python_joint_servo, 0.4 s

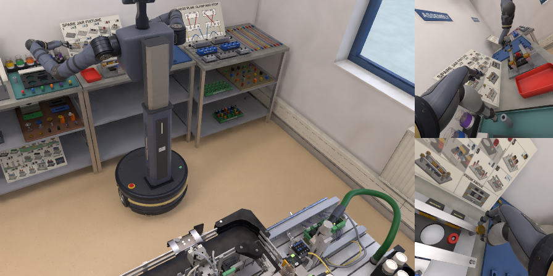R joints 87 30 -108 111 -138 78 -78, 525 -82 87, 0 0 -100, 99 -14 0, 5, tips 5 33 125, 25 62 126, 6 45 69, -10 42 62, -22 41 56. L joints 38 39 -6 62 102 -91 -77, 582 329 143, 15 -48 -86, -25 83 -50, 96, tips 15 12 123, 21 -106 124, 4 -106 125, -13 -107 122, -28 -104 102. Torso joints 737. Base. Camera -1597 701 1247, 61 -45 -65, -53 -84 8
right.servo_j([1.524, 0.518, -1.886, 1.944, -2.404, 1.356, -1.365])
right.gripper.move(0.005)
right.move_thumb(0.005, 0.033, 0.125)
right.move_index(0.025, 0.062, 0.126)
right.move_middle(0.006, 0.045, 0.069)
right.move_ring(-0.010, 0.042, 0.062)
right.move_little(-0.022, 0.041, 0.056)
left.servo_j([0.667, 0.684, -0.102, 1.090, 1.775, -1.594, -1.341])
left.gripper.move(0.096)
left.move_thumb(0.015, 0.012, 0.123)
left.move_index(0.021, -0.106, 0.124)
left.move_middle(0.004, -0.106, 0.125)
left.move_ring(-0.013, -0.107, 0.122)
left.move_little(-0.028, -0.104, 0.102)
torso.move(0.737)
base.move(0.000, 0.000, 0.000)

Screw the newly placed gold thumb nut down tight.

right.servo_j([1.524, 0.518, -1.887, 1.945, -2.403, 1.357, -1.364])
right.gripper.move(0.000)
right.move_thumb(0.018, 0.039, 0.122)
right.move_index(0.017, 0.054, 0.123)
right.move_middle(0.006, 0.045, 0.068)
right.move_little(-0.021, 0.041, 0.055)
